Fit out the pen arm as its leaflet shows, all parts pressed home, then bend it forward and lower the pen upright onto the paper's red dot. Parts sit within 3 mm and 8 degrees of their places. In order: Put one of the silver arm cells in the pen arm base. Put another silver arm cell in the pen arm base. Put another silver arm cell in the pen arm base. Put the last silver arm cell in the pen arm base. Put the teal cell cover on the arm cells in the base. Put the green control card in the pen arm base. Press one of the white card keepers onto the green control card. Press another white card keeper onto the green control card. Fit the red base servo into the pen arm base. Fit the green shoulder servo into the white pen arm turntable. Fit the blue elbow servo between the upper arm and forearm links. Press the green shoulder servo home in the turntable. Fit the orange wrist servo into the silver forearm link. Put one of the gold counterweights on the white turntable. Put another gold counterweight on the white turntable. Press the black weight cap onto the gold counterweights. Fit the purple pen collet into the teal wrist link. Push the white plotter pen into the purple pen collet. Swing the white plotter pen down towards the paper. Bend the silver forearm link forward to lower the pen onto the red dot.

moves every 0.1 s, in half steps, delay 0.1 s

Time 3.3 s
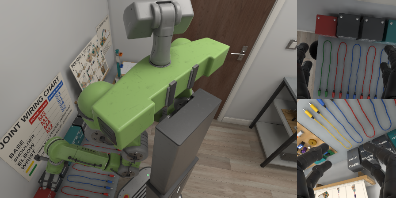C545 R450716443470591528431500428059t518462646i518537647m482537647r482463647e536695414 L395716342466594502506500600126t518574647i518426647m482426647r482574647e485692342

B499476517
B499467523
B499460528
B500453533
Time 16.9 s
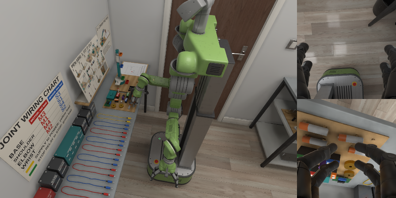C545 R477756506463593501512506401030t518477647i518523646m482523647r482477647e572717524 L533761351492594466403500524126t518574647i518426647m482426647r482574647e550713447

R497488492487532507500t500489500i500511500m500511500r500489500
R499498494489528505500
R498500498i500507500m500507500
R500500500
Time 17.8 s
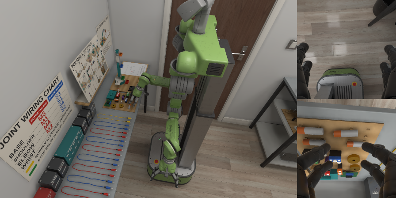C545 R476754506459591503493500400053t518466647i518534646m482535647r482466647e573716524 L533761351492594466403500524126t518574647i518426647m482426647r482574647e550713447

R517494576500512500500
R513502568500512500500
R505508549502508500500
R499508526
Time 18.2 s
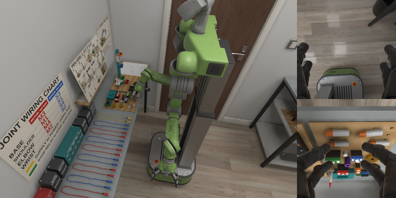C545 R479753520460591505486499401053t518465647i518534646m482535647r482466647e579716522 L533761351492594466403500524126t518574647i518426647m482426647r482574647e550713447

R499504510502502500500
hold
hold
R500508498
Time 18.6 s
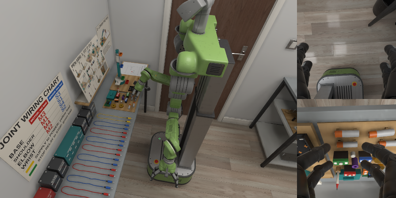C545 R479754523460591507484500401053t518465647i518534646m482535647r482466647e579716521 L533761351492594466403500524126t518574647i518426647m482426647r482574647e550713447

R500520498
R500530500
R500534500
R500530500
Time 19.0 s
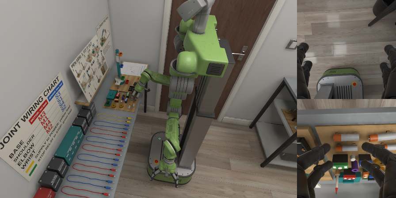C545 R479758523460591507484500401053t518465647i518534646m482535647r482466647e580716522 L533761351492594466403500524126t518574647i518426647m482426647r482574647e550713447

R502524500
R502514500
hold
hold
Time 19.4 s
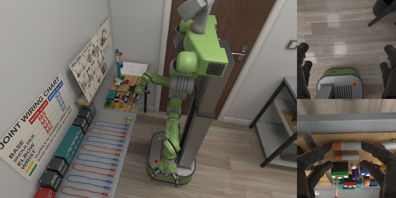C545 R479763523460591507484500401053t518465647i518534646m482535647r482466647e581716522 L533761351492594466403500524126t518574647i518426647m482426647r482574647e550713447

Rt500503500i500498500m500497500r500503500
R500500500t500508500i500492500m500492500r500505500
Rt500505500i500490500m500495500
Rt500502500i500500501m500495500r500505500
Rt500499500i500501500m500495500r500505500
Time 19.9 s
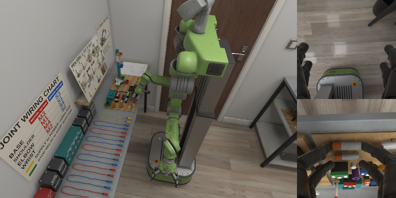C545 R479763523460591507484500401047t518469647i518532647m482529647r482469647e581716522 L533761351492594466403500524126t518574647i518426647m482426647r482574647e550713447

Rr500505500
Rt500505499i500494499m500496499r500504499
R500500500t500507499i500491499m500496499r500505499
Rt500507499m500496499
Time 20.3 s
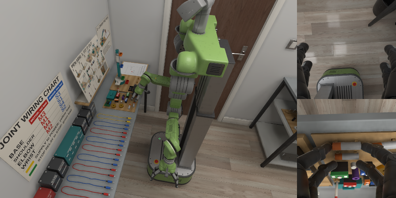C545 R479763523460591507484500401048t518468647i518532646m482525647r482475646e581716522 L533761351492594466403500524126t518574647i518426647m482426647r482574647e550713447

Rt500506499i500491499m500496499r500503499
hold
R500498502
R502486502502494500500
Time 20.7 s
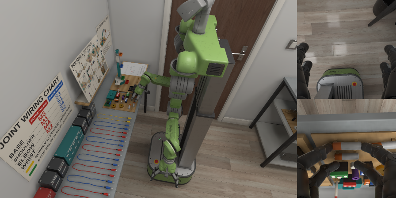C545 R479763523460591507484500401046t518470647i518532647m482521645r482479645e581716522 L533761351492594466403500524126t518574647i518426647m482426647r482574647e550713447

R501476506504484498500
R503478512506466497500t500507499i500490498m500499500r500501500
R502488516509448493500
R504492518511440491500
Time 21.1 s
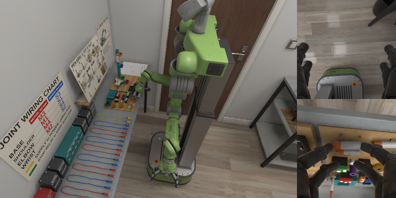C545 R480759524460592504496503400045t518470647i518531647m482520645r482479645e580716521 L533761351492594466403500524126t518574647i518426647m482426647r482574647e550713447

R502492520513438493500
R504494520513438493500
R504494520513438491500
R502492520513438491500
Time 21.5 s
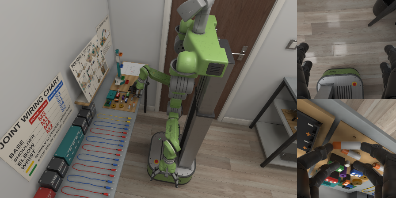C545 R481758528467594494544510411045t518470647i518531647m482519645r482480645e576716519 L533761351492594466403500524126t518574647i518426647m482426647r482574647e550713447

R502492520513438491500
R502492518513438491500
R502494518513438493500
R502492518511436493500
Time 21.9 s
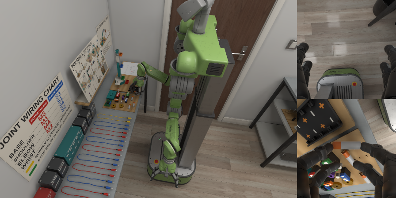C545 R481757532475596490575513436045t518470647i518531647m482519645r482480645e569715519 L533761351492594466403500524126t518574647i518426647m482426647r482574647e550713447

R504494518511436491500
R504492518513438491500
R504494518513438491500
R502492518513438493500
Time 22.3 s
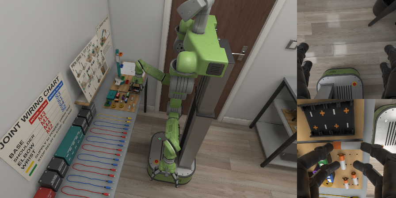C545 R482755536487599489598511482045t518470647i518531647m482519645r482480645e562714521 L533761351492594466403500524126t518574647i518426647m482426647r482574647e550713447

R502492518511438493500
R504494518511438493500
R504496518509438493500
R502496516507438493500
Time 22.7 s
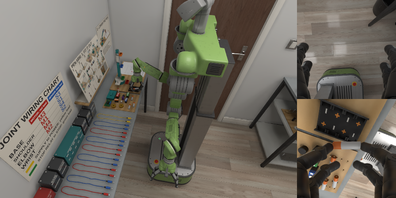C545 R483754540495600492597506521045t518470647i518531647m482519645r482480645e557711522 L533761351492594466403500524126t518574647i518426647m482426647r482574647e550713447

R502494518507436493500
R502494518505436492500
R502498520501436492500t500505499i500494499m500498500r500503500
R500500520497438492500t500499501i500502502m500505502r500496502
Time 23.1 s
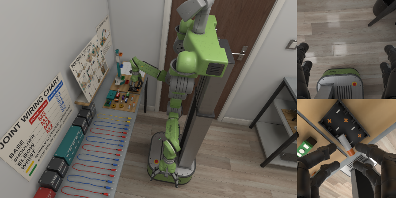C545 R484753544505600497574499567030t518476646i518522645m482519645r482480645e553707524 L533761351492594466403500524126t518574647i518426647m482426647r482574647e550713447

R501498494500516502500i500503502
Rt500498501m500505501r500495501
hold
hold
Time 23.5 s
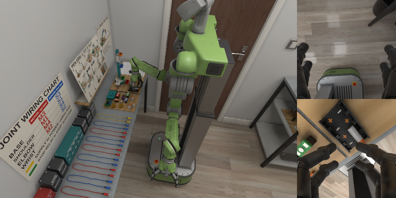C545 R483753544505600496575499566032t518476647i518524647m482524647r482476647e553706524 L533761351492594466403500524126t518574647i518426647m482426647r482574647e550713447

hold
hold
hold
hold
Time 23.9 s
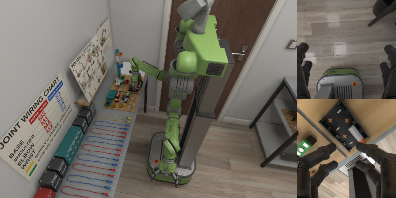C545 R483753544505600496575499566032t518476647i518524647m482524647r482475646e553706524 L533761351492594466403500524126t518574647i518426647m482426647r482574647e550713447

R502490502498506500500
R504482504494518499500t500497500i500503500m500503500r500498500
R505484509488538499500t500492500i500508500m500508500r500492500
R505490513482554498500t500489500i500511500m500511500r500489500
R505492515480564498500e495498510
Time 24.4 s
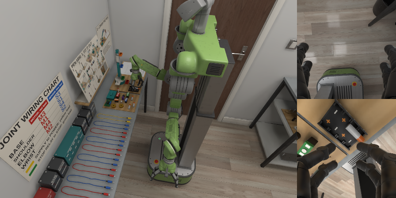C545 R484751544504600491583501555038t518473647i518527647m482527647r482473647e552706524 L533761351492594466403500524126t518574647i518426647m482426647r482574647e550713447

R505494515478564496500e499496510
R503500514478564494500e497498510
R500504516478562494500e497504512
R497508514482550494500m500501500
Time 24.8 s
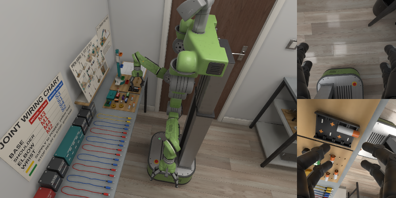C545 R484750547499597477598505517054t518465647i518535647m482535647r482465646e551705527 L533761351492594466403500524126t518574647i518426647m482426647r482574647e550713447

R497508510486536495500
R497506506492518497500
hold
R502500500500500500500
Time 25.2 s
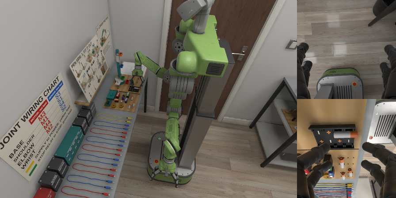C545 R483751549494594466599500483055t518464647i518535647m482536646r482464646e550707528 L533761351492594466403500524126t518574647i518426647m482426647r482574647e550713447

R502498498
R502502498
R500516498
R500532500502500498500
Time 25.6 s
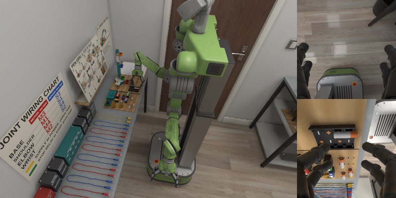C545 R484752549494594466599500483055t518464647i518535647m482536646r482464646e550707528 L533761351492594466403500524126t518574647i518426647m482426647r482574647e550713447

R502538500
R502536498
R502522498
hold
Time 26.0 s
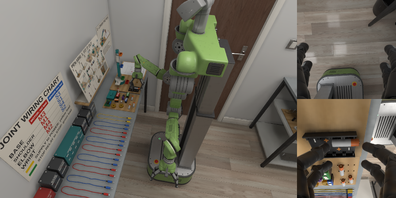C545 R484759549495594467599499483055t518464647i518535647m482536646r482464646e551710528 L533761351492594466403500524126t518574647i518426647m482426647r482574647e550713447

hold
Rt500503500i500497500m500497500r500503500
Rt500509500i500491500m500492500r500508500
Rt500502500i500498500m500498500r500502500
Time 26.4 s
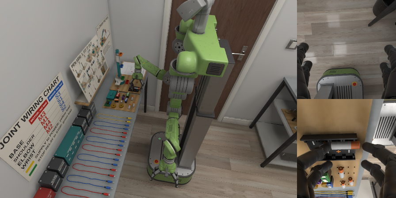C545 R484760549495594467599500483052t518466647i518534647m482535647r482465646e551710528 L533761351492594466403500524126t518574647i518426647m482426647r482574647e550713447

Rt500504499i500494499m500494499r500506499
hold
Rt500505499i500493499m500495499r500505499
hold
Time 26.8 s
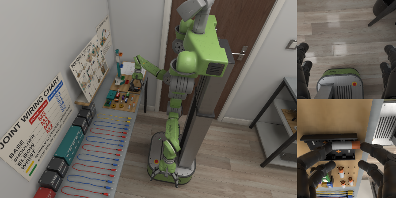C545 R484760549495594467599500483046t518469646i518531647m482529646r482472646e551710528 L533761351492594466403500524126t518574647i518426647m482426647r482574647e550713447

hold
R502500500
R502502500m500499500r500501500
R502504500
hold
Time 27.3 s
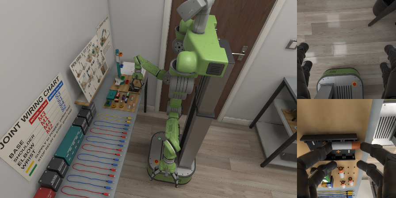C545 R484760549495594467599500483046t518469646i518531647m482527645r482474645e551710528 L533761351492594466403500524126t518574647i518426647m482426647r482574647e550713447

hold
R502504500500500502500
R502506500500500504500
R502504500500500504500
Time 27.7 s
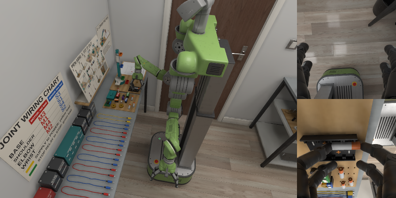C545 R484760549494594467599500483046t518469646i518531647m482526645r482474645e551710528 L533761351492594466403500524126t518574647i518426647m482426647r482574647e550713447

hold
hold
R500488498500502500500
R498476500502510498500
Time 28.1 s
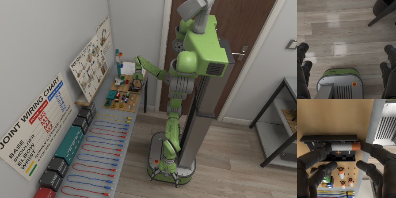C545 R484760549493594467599502483046t518469647i518531647m482526645r482474645e552710528 L533761351492594466403500524126t518574647i518426647m482426647r482574647e550713447

R490474501504530496500
R484482502505552492500
R478488502507564491500
R478490502507568491500
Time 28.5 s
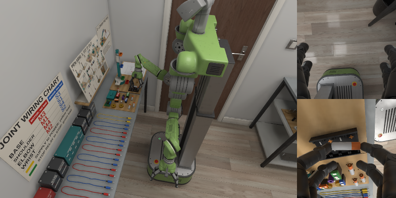C545 R482756549489595471593500464046t518469647i518531647m482526645r482474645e552711527 L533761351492594466403500524126t518574647i518426647m482426647r482574647e550713447

R476490502507568491500
R476490502507566493500
R476490502507566493500
R476492502507566493500
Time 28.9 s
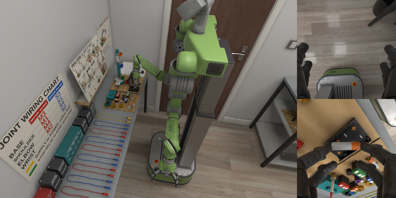C545 R476755550484597484561497420046t518469647i518531647m482526645r482474645e552712526 L533761351492594466403500524126t518574647i518426647m482426647r482574647e550713447

R474492503507568493500
R472494503507568495500
R469498505506568499500
R467502507506564503500
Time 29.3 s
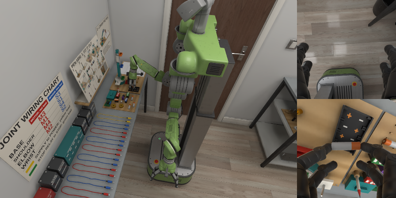C545 R470753552484599497516499401046t518469647i518531647m482526645r482474645e549713526 L533761351492594466403500524126t518574647i518426647m482426647r482574647e550713447

R475510506504548502500
R486514503502530502500
R494510501
R500504500
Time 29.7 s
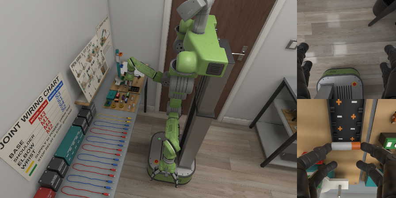C545 R465756553484599505485502401046t518469647i518531647m482526645r482474645e546714526 L533761351492594466403501524126t518574647i518426647m482426647r482574647e550713447

R502500500500500500500
hold
hold
R502502500498500502500
R502506500496500502500
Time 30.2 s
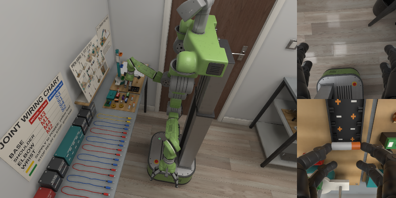C545 R465756553484599504485502401046t518469647i518531647m482526645r482474645e545714526 L533761351492594466403500524126t518574647i518426647m482426647r482574647e550713447

R502510502
R502510500498500500500
R502510500
R502508500
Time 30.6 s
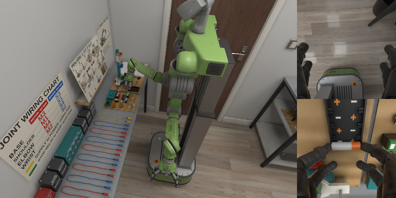C545 R465758553483599502485500401046t518469647i518531647m482526645r482474645e546714527 L533761351492594466403500524126t518574647i518426647m482426647r482574647e550713447

R502504500
hold
hold
Rt500503500i500495499
Rt500501500i500498500
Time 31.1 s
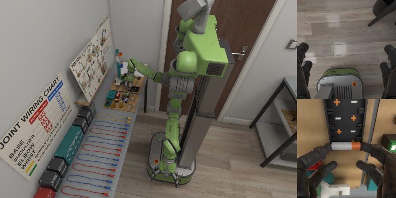C545 R465759553483599502485500401046t518469647i518531647m482526645r482474645e546714527 L533761351492594466403500524126t518574647i518426647m482426647r482574647e550713447

Rt500499500i500501500m500501500r500499500
Rt500499500i500502500m500502500r500498500
Rt500498500i500502500m500503500r500497500
Rt500498500i500503500m500503500r500497500
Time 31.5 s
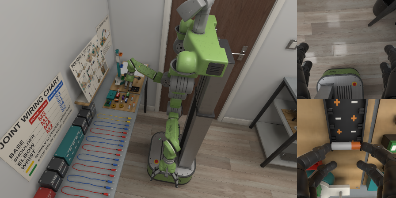C545 R465759553483599502485500401049t518467647i518533647m482527646r482473645e546714527 L533761351492594466403500524126t518574647i518426647m482426647r482574647e550713447

Rt500495500i500505500m500504500r500496500
Ri500505500
Rt500498500i500502500m500504500r500496500
Rt500501500m500505501r500495501
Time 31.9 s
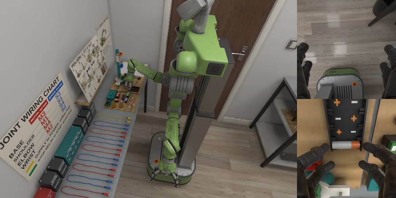C545 R465759553483599502485500401058t518463647i518537647m482531646r482469646e546714527 L533761351492594466403500524126t518574647i518426647m482426647r482574647e550713447

Ri500499500
Rr500497501
Ri500499500
R502490498500502500500i500499500m500501500r500499500
R502484498502504500500t500503500i500497500m500497500r500503500
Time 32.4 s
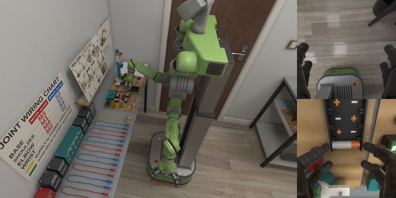C545 R465759553483599502485500401057t518464647i518537647m482535646r482465647e546714527 L533761351492594466403500524126t518574647i518426647m482426647r482574647e550713447

R500486500t500509500i500492500m500492500r500509500
R502494500t500512500i500488500m500488500r500512500
Rt500512500i500488500m500488500r500512500
Rt500506500i500495500m500495500r500505500
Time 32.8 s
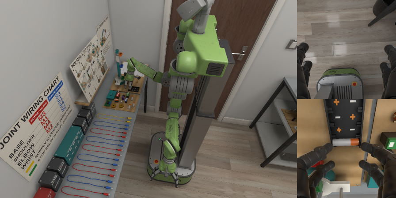C545 R465757553483599503483501401043t518472647i518531647m482529647r482472647e546714526 L533761351492594466403500524126t518574647i518426647m482426647r482574647e550713447

Rt500504500i500494500m500496500r500504500
Rt500504499i500495499m500495499r500505499
R502506500t500501500i500497500m500498500r500502500
R502510500
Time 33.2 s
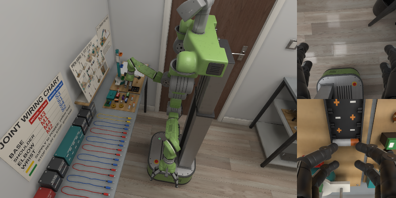C545 R465757553483599503483501401028t518479647i518523647m482522647r482478647e546714526 L533761351492594466403500524126t518574647i518426647m482426647r482574647e550713447

R502508500
R502504498r500499500
R503492494
R506478484500498502500t500496500i500504501m500503500r500497500
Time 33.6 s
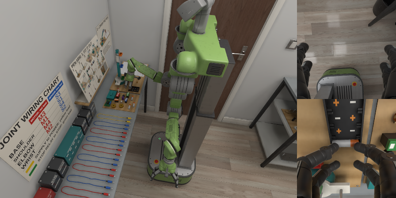C545 R465758553483599503483501401024t518480647i518520646m482521646r482480647e546714526 L533761351492594466403500524126t518574647i518426647m482426647r482574647e550713447

R514476455501496508500t500491500i500509500m500508500r500492500
R528484422501494512500t500487500i500514500m500514500r500487500
R536488401501494514500t500487500i500514500m500514500r500486500
R538490395500492516500
